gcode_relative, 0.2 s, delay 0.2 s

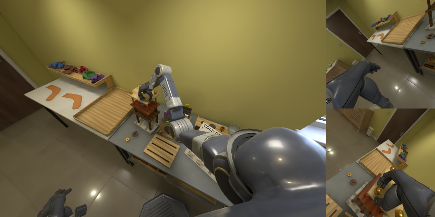R 646 -174 385, 0 -1 -100, 72 70 0, 31, tips 14 24 124, 25 71 125, 6 69 125, -9 40 63, -22 39 57. L 297 295 255, 12 4 -99, -95 -28 -13, 96, tips 15 12 123, 21 -106 124, 4 -106 125, -13 -107 122, -28 -104 102. Base. Head -26 46. Camera 106 -36 860, 63 -30 -72, -44 -90 0

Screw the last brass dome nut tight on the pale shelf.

T1 G91 G1 X0.7 Y0.7 Z0.1 A0.0 B0.0 C0.0 S31.6
